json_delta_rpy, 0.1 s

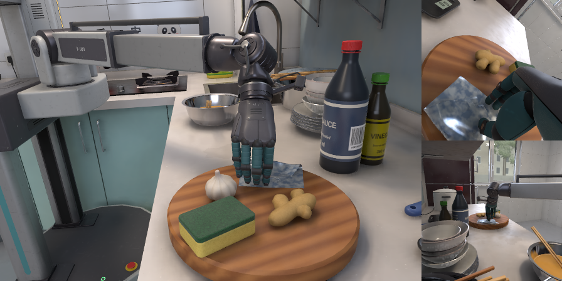R 613 -627 870, 0 4 -100, -21 -98 -4, 24, tips 15 28 122, 21 67 123, 4 67 123, -12 68 119, -27 70 108. Camera 499 -1130 1141, 4 93 -36, 100 -6 -6

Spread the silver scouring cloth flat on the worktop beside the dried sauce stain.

{"arm": {"position": {"x": 0.0, "y": 0.1, "z": 0.0}}}
